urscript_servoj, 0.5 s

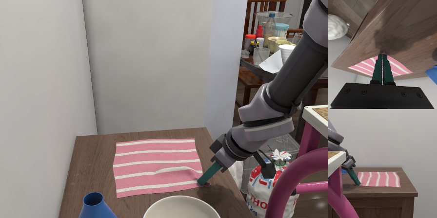R joints -118 62 -34 125 -6 -23 79, 327 410 816, 36 35 -87, -69 72 0, 2. Camera -235 589 1304, 88 -13 -45, -14 -99 0
servoj([-2.0579, 1.0875, -0.5987, 2.1881, -0.1109, -0.3962, 1.3714])
rq_move(249)

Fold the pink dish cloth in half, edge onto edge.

servoj([-1.8916, 0.9784, -0.4799, 2.1165, -0.2888, -0.1996, 1.3216])
rq_move(255)
